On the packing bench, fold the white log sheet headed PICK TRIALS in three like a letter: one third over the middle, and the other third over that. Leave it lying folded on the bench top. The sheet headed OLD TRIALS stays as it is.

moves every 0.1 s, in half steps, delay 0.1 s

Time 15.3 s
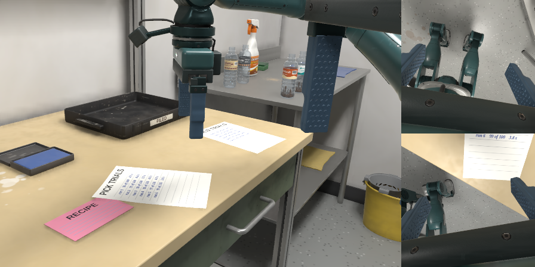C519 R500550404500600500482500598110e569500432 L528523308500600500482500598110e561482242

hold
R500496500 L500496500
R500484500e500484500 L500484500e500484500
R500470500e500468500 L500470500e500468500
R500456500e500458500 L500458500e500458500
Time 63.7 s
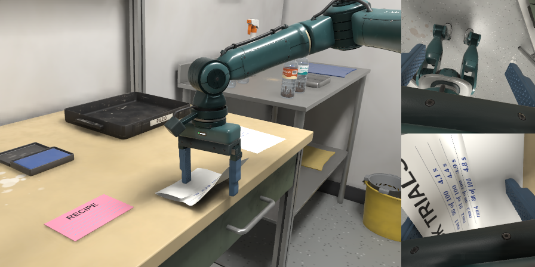C519 R510585417511599492417514554096e573513443 L528494308500600500482500598110e560453242

R502498504474500462500
R501502502478500466492
R499508503483500471500
R499510503485500476490
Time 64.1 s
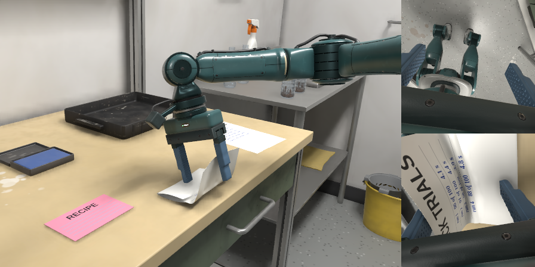C519 R508582418529594480421535551082e568526440 L528494308500600500482500598110e560453242

R498516501489500483500
R498516501492498488500
R500518500495498491503
hold
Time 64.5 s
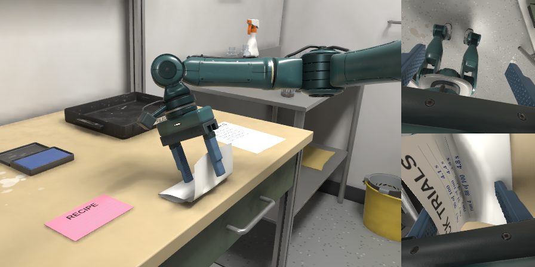C519 R507582419537590476424544549069e562531436 L528494308500600500482500598110e560453242

hold
hold
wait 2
R498522501495500496493e491502496
R493524504495500494490e485502492
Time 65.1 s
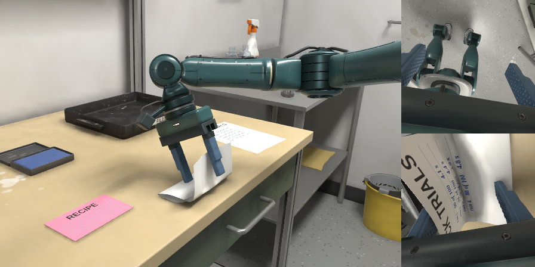C519 R507582419537590476425544549069e561531435 L528494308500600500482500598110e560453242

R492526506494500492490e480508488
R495524503494498492490e485508488
R495526503496498493490e487506488
R496524502497500495490e489504492
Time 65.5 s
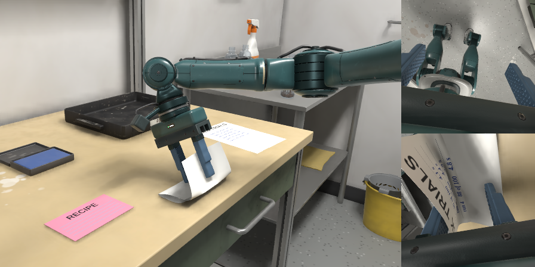C519 R504583421539588474426547548042e558531434 L528494308500600500482500598110e560453242

R496526502501500502490
R498524501504498507500
R502522499507500510504
R504522498509500513511
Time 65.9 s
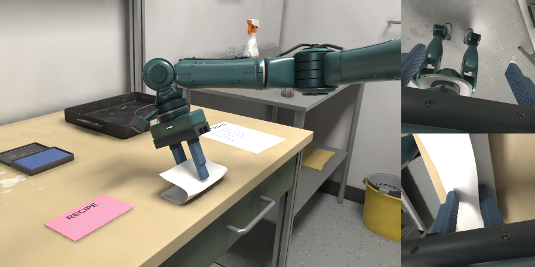C519 R504584421535591478424541550029e559529435 L528494308500600500482500598110e560453242

R504522498513500520500
R505524497517500525506
R505522497515498521500
R504520498512498519500
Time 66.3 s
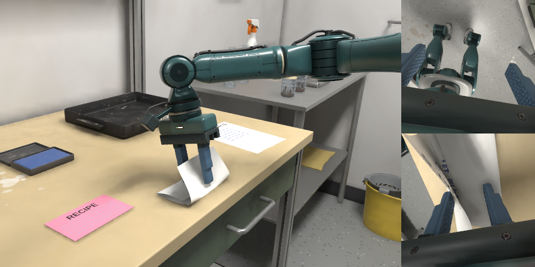C519 R504585421520597488419523553041e566524439 L528494308500600500482500598110e560453242

R504508498512500519500
R502498499513500520507
R495494503508498516500
R491496505505500509512
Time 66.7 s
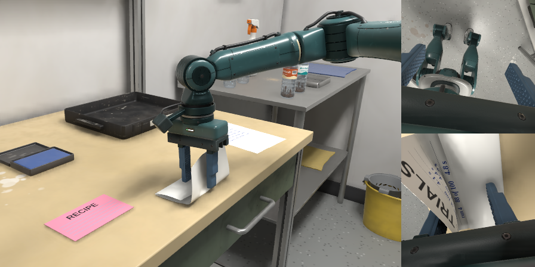C519 R505586420505600497416506554048e572514443 L527494308500600500482500598110e560453242

R490504507503500505500
R488508508503500505515
R492510506505500504500
R495514503505500504500
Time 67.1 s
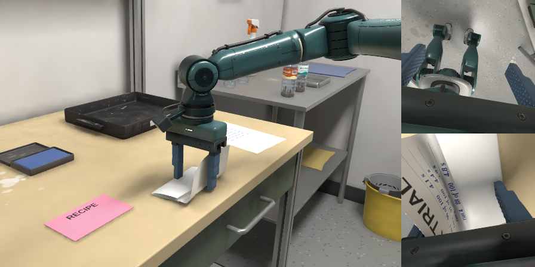C519 R502586422500600500416500554072e573513443 L528494308500600500482500598110e560453242

R496512502
R498506501501500502500
R498492501500500500500
R498472501496500497500
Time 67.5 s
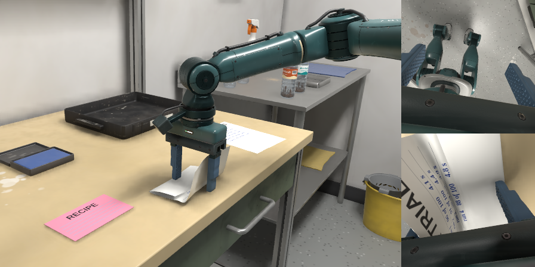C519 R502587422499600501416499554072e573513443 L528494308500600500482500598110e560453242

R499446498
R502430499500504500462
R504436495500520500500
R510450493500540500500
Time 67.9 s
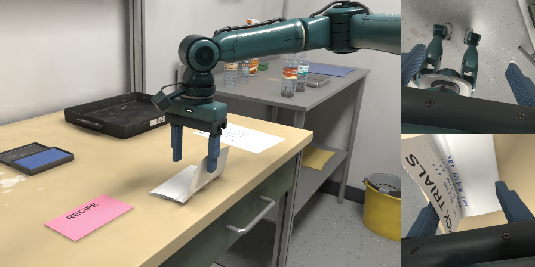C519 R502574422500600500420500560063e574508444 L528494308500600500482500598110e560453242

R513470491500560500500
R515486490500574500500
R517498489500580500500
R519502488500582500500
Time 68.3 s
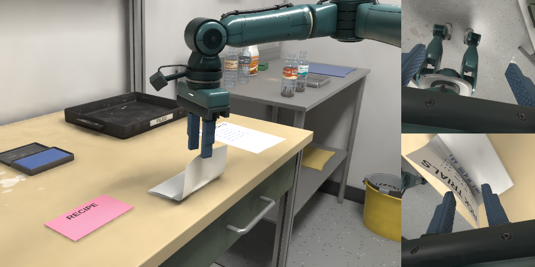C519 R505569420499600500453500588034e576504444 L528494308500600500482500598110e560453242

R517504489500582500500
R517506489500582500500
R515512490500582500500
R513516491498578501500
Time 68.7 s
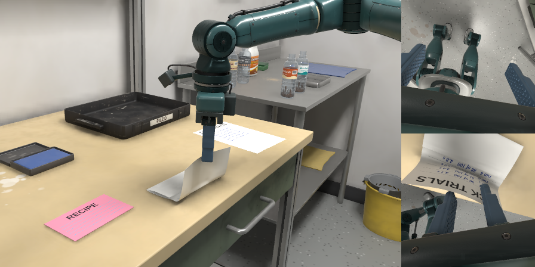C519 R510571417500600500521500598034e578499444 L528494308500600500482500598110e560453242

R510516493498562501500
R506514495500546500500
R504508498500526500500
hold
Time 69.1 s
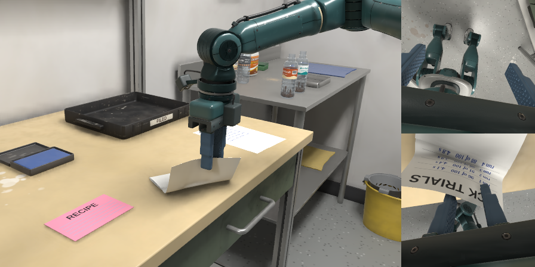C519 R511574416500600500553500585034e578498444 L528494308500600500482500598110e560453242

hold
hold
hold
R500486500500500500540
R499470498500500500540
